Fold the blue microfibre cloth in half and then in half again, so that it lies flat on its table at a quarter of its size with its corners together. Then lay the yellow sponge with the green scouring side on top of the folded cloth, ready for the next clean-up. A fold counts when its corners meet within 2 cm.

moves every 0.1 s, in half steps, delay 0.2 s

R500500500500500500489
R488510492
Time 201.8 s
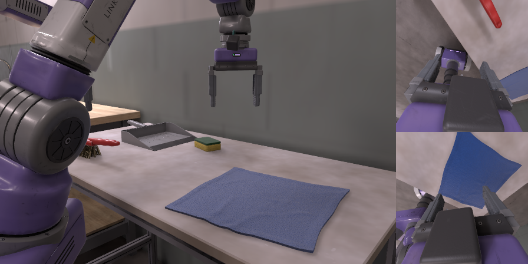C511 R522522444500600500600500502094e479448384 L409529477500600500600500502094e370458414

R472526479500498500470
R455542468500494500500
R440556459500492500460
R430562454500494500467
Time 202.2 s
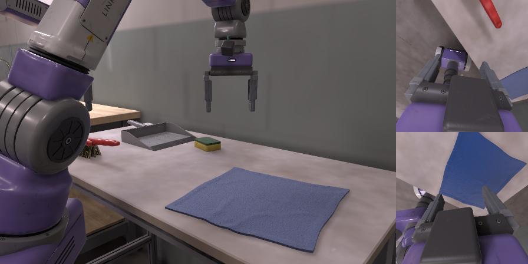C511 R516528440500600500600500504078e478446380 L409529477500600500600500502094e371458414

R429562453500494500462
R430562454500492500500
R432564453498492501500
R432566453498494501500
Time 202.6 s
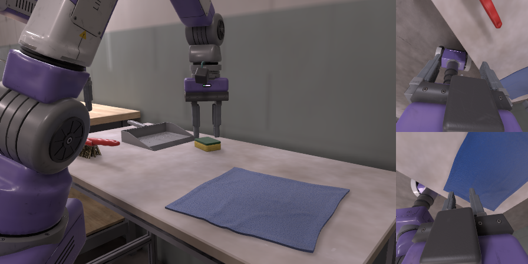C511 R501542429501600500600499510026e475443371 L409529477500600500600500502094e371458414

R433568454500494500500
R444576461500494500500
R457586471500492500500
R475580482
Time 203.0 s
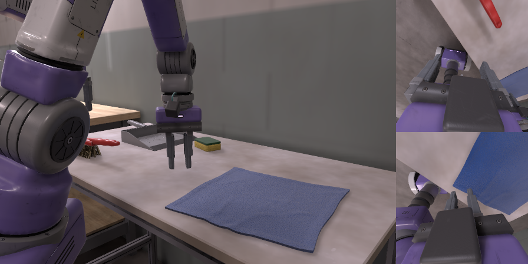C511 R487558420501600500599499515026e475443371 L409529477500600500600500502094e371458414

R491562492500498503500
R497536497
R500514500
hold
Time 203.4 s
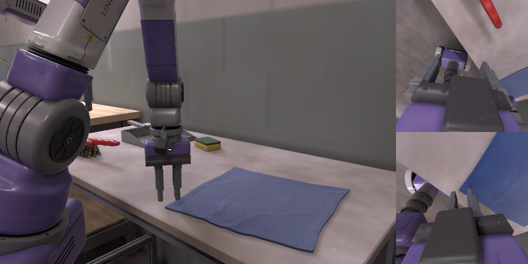C511 R483571417499600500598501517026e478447383 L409529477500600500600500502094e370458414

hold
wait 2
R503500500
R505504503
R507508505
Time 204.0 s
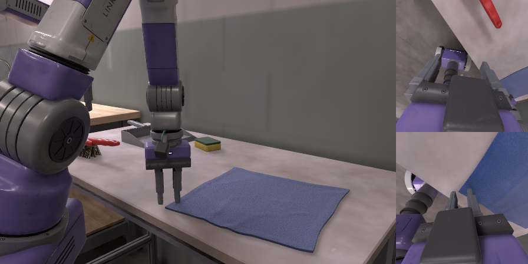C511 R483572417500600500598500517026e478447383 L409529477500600500600500502094e371458414

R504510502
R502510499
R500510500
R500512500
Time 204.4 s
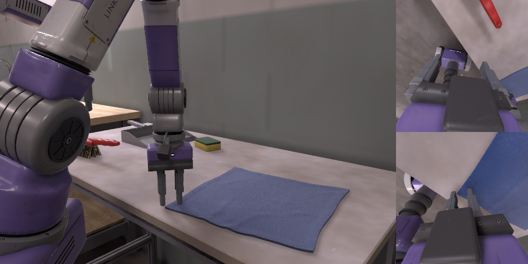C511 R484573418500600500598500517026e479448385 L409529477500600500600500502094e371458414

R500512500
R500510500
R500500500
hold
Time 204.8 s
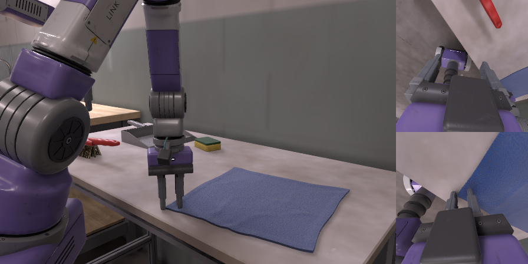C511 R484575418500600500598500517026e479449387 L409529477500600500600500502094e371458414

hold
hold
hold
hold
